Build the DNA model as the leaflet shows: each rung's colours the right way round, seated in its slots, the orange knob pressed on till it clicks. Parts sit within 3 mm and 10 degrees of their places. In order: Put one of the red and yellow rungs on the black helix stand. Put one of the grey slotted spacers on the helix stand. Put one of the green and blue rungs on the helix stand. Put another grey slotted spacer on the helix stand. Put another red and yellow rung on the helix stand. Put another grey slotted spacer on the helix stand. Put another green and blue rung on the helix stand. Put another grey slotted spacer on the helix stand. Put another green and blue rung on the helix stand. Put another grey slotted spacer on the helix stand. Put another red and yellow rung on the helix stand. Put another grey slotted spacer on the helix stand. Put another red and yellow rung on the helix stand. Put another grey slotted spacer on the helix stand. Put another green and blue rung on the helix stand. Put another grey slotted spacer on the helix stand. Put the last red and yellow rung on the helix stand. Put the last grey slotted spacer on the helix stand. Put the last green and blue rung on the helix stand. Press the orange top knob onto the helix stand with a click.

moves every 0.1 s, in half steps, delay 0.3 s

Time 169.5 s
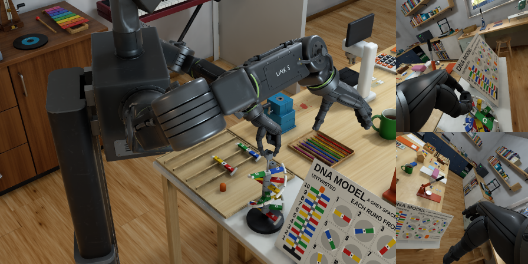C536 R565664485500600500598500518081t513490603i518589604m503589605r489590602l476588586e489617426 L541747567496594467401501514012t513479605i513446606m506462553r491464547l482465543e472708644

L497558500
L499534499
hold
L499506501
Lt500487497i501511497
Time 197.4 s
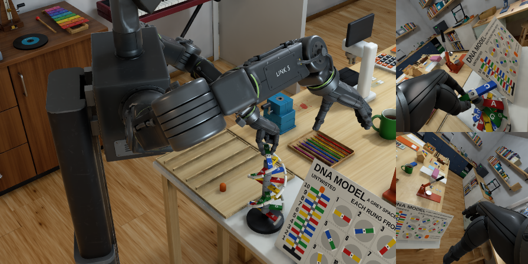C536 R565664485500600500598500518081t513490603i518589604m503589605r489590602l476588586e489617426 L541750572502598480400500492004t513474605i513453605m506462552r492465547l482465543e477705644

hold
L497502500
hold
hold
hold
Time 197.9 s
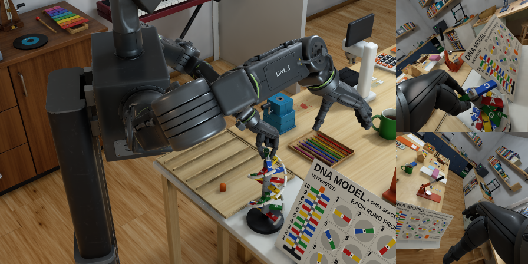C536 R565664485500600500598500518081t513490603i518589604m503589605r489590602l476588586e489617426 L541753572502598480400500492004t513475605i513453605m506462552r492465547l482465543e476706643

Lt501493498i501506498r500499500
L497498500t500499500i500501500r500500499
Lt500501500i500499500r500501500
Lt500502500i500499500r500501500
Lt500502500i500498500
L497498500t500502500i499497500r500499500
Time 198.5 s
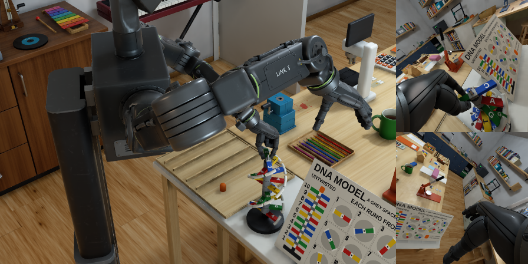C536 R566664485500600500598500518081t513490603i518589604m503589605r489590602l476588586e490617426 L541753572502598480400500492005t512475605i513452606m506462552r492465547l482465543e476706643

L497494500t500507500i499489500m500501504r500500502l500500502
L497488500t500512500i499485500m500501505r500501505l500501504
L497466506t501510500i500487500m500501507r500501503l500501503
L493444516500502500500t500504500m499500505r500499504l501502503e503466523
L469432542503512500500m499500504r500499503l500501503
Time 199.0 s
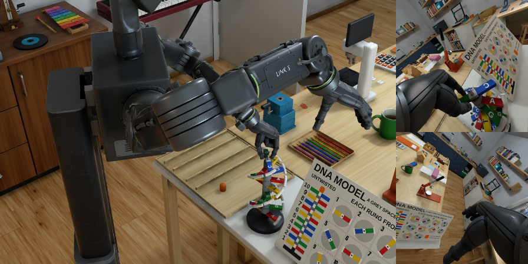C536 R566664485500600500598500518081t513490603i518589604m503589605r489590602l476588586e489617426 L540753572502598480400500492012t512479605i513447606m506463553r492465548l482465543e476706643

L441436565506522500500r500500504l500501502
L427452566508528500500m500500502l500500502
L429468549508528500500
L450482527
hold
